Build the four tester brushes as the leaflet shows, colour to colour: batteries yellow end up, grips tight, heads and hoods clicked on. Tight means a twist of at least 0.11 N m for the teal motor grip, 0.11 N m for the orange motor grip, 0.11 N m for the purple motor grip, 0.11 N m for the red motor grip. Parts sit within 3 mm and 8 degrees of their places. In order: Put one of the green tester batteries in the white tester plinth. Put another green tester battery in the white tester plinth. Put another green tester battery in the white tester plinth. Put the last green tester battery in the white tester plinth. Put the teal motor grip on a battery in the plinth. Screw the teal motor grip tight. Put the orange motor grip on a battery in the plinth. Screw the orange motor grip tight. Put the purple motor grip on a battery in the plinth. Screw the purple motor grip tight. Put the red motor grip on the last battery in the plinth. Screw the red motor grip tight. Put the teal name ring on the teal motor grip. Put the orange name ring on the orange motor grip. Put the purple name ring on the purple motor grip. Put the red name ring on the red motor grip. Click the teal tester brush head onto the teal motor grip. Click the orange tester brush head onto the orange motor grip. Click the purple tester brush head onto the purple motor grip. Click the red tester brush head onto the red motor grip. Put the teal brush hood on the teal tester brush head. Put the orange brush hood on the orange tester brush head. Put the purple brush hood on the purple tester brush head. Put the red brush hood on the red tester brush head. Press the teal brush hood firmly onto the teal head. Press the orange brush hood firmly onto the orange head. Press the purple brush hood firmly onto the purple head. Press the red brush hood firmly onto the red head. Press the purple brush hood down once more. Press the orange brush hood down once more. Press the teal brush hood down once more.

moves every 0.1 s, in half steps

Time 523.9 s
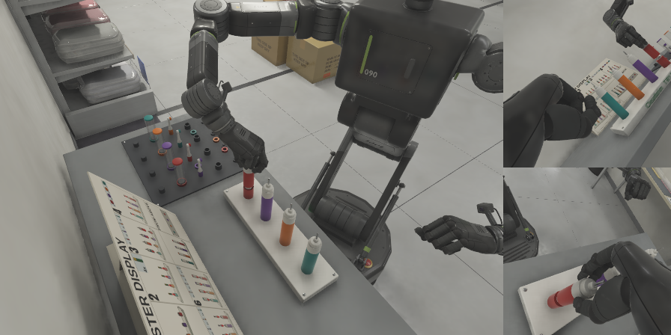C546 R502650393502600501595498468022t515527624i524563626m506565625r490543556l478542551e473587473 L596657340422561489562577484000t535435602i521458564m506460564r490462559l478463555e707603365

R500506503t501517495i499490497
R500506500
R500504500
R500502500
hold
hold
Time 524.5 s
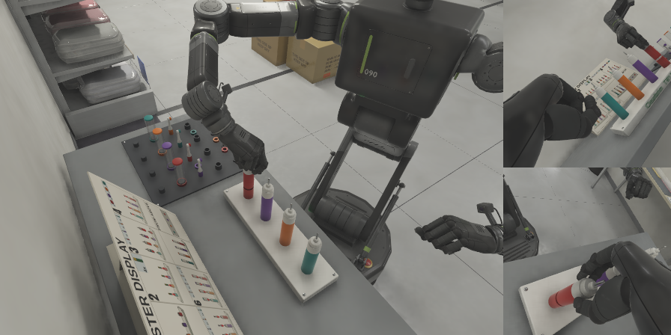C546 R502651393502600501595498468022t515527624i525563626m506565625r490543556l478542551e473588473 L596657340422561489562577484000t535435602i521458564m506460564r490462559l478463555e707603365

R500502503500508500500
R500502503500518500500
R498502501500528500500
R498502501500534500500
R498502501500538500500t504517496i498492498m499493498e498490530
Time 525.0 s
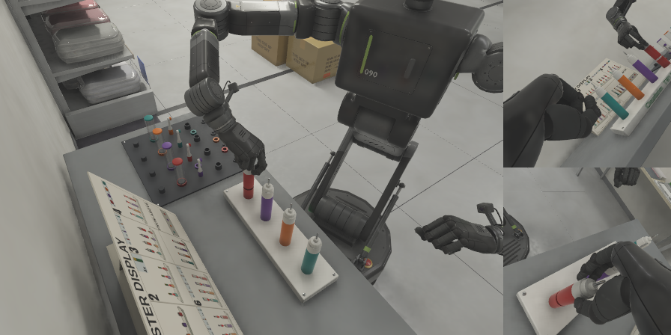C546 R502651393502600501588498452022t514527624i525563626m506565625r490543556l478542551e473588477 L596657340421561489562577484000t535435602i521458564m506460564r490462559l478463555e707603365

R498502501500540500500e500486531
R498502501500540500500
R501502502500540500500
R501502502500538500500i498490497
R500502503500538500500
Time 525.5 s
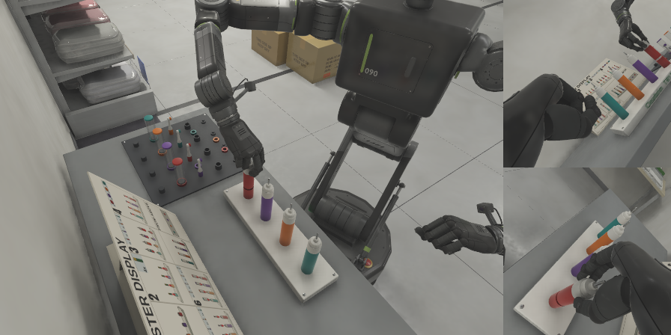C546 R501651393502600500566498425022t515527624i525563626m506565625r490543556l478542551e473585484 L596657340421561489562577484000t535435602i521458564m506460564r490462559l478463555e707603365

R498502501500540500500
R498504501500540500500
R500504500500538500500e502480512
R498502501500540500500e502478509
R498502501500540500500e502482506
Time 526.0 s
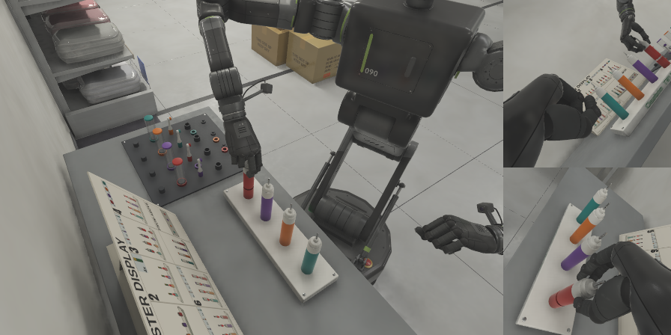C546 R501651393502600499536498407022t515527624i525563626m506565625r490543556l478542551e473581488 L596657340421561489562577484000t535435602i521458564m506460564r490462559l478463555e707603365

R498502501500540500500
R498502501500540500500
R498502501500540500500
R498502501500538500500
R498502501500538500500
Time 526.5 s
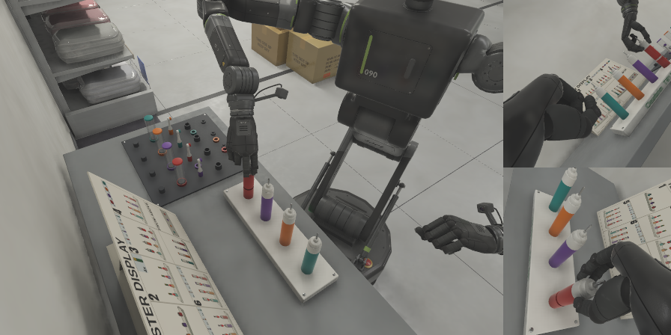C546 R500651393502600498502498400022t515527624i525563626m506565625r490543556l478542551e474580489 L596657340422561489562577484000t535435602i521458564m506460564r490462559l478463555e707603365

R498502501500540500500
R498502501500540500500
R498502501500540500500
R498502501500540500500
R498502501501540502500e498500473
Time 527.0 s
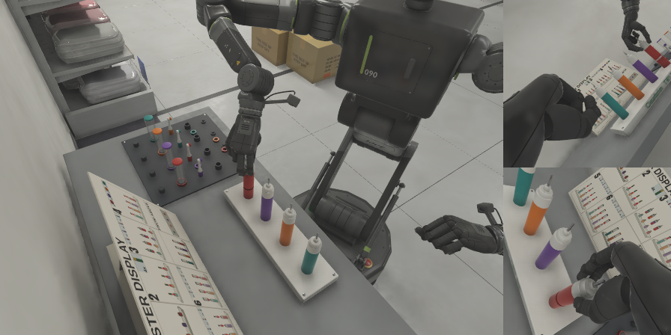C546 R500651393501600497467498406022t515527624i525563626m506565625r490543556l478542551e473583487 L596657340422561489562577484000t535435602i521458564m506460564r490462559l478463555e707603365

R500502503503540500500e499498467
R500502503502540499500e501500466
R500502503500538500500
R498502501500538500500
R498502501500540500500
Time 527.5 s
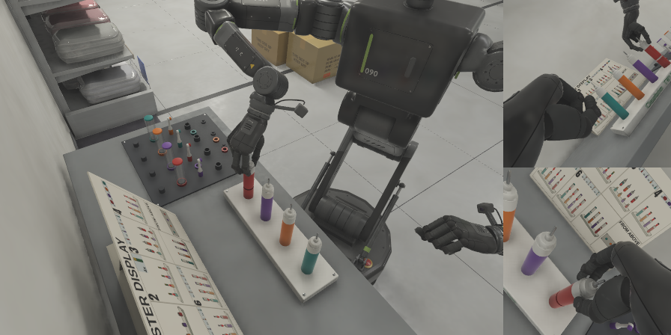C546 R500651394500600497437498423022t515527624i525563626m506565625r490543556l478542551e473583479 L596657340421561489562577484000t535435602i521458564m506460564r490462559l478463555e707603365

R498502501500540500500
R498502501501538502500
R498500501503538500500e506496454
R498500501502540499500e507496455
R498500501500540500500e509500457
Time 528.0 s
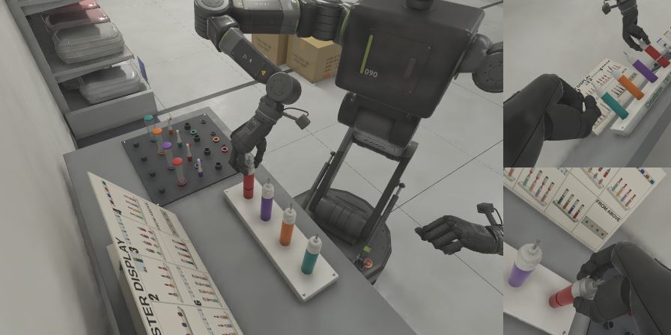C546 R500651394499600498414498450022t515527624i525563626m506565625r490543556l478542551e474583468 L596657340422561489562577485000t535435602i521458564m506460564r490462559l478463555e707603365

R498500501500538500500
R498502501500538500500
R498502501502538499500
R498502501502540499500
R498502501500538500500
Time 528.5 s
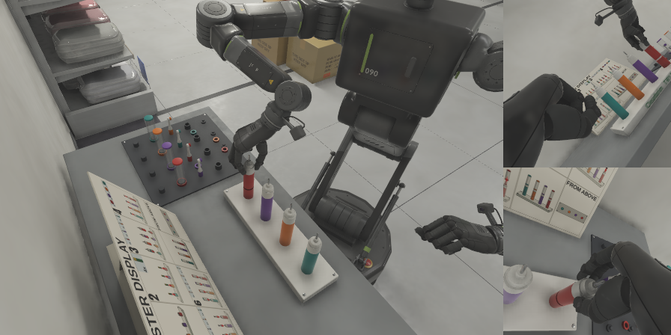C546 R500651394499600498402499482022t515527625i525563626m506565625r490543556l478542551e477585458 L596657340421561489562577484000t535435602i521458564m506460564r490462559l478463555e707603365

R498502501501532502500e509502470
R498502501501522502500
R498502501500512500500
hold
hold
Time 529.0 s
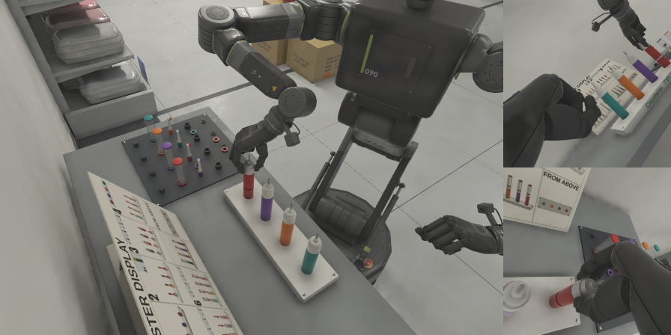C546 R500651395498600498400498500023t515526624i525564626m505565625r490543556l478542551e478586454 L596657340421561489562577484000t535435602i521458564m506460564r490462559l478463555e707603365

Rt502512497i498492498m500495498
Rt501504499i499497499m500498499
Rt500499500i500501500m500501500
Rt500499500i500501500m500501500
Rt500499500i500502500m500502500
Rt500498500i500502500m500503500
Rt500495500i500507500m500506500r500499501l500499501
Rt500492500i499511500m500508500r500498504
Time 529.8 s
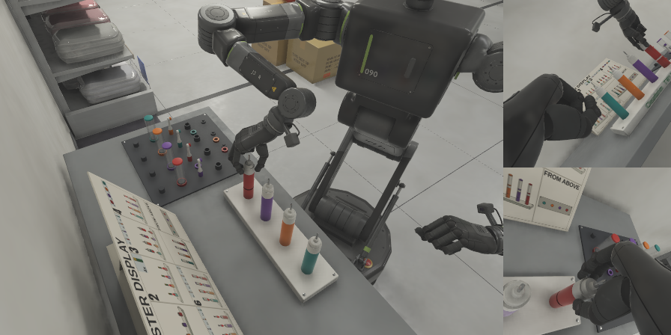C546 R500652395498600498400498500030t515523625i525568626m505569625r490543556l478542551e478586454 L596657340421561489562577485000t535435602i521458564m506460564r490462559l478463555e707603365

Rt500495500i499508499l501498505
Rm501503500r500499507
Rl500499503
Rr500500504l500499503
R500498503502498499500
